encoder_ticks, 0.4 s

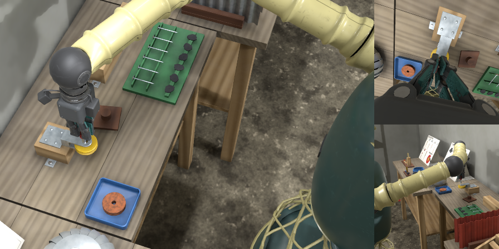R joints 107 3 84 77 107 89 -112, 740 243 144, 1 1 -100, 10 -99 -1, 5. Torso joints 455. Camera 239 833 1277, 21 -52 -83, -91 -42 4
3265,2077,3007,2926,3269,3056,772,5,455

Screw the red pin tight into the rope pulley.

3263,2087,3004,2934,3268,3058,769,0,455
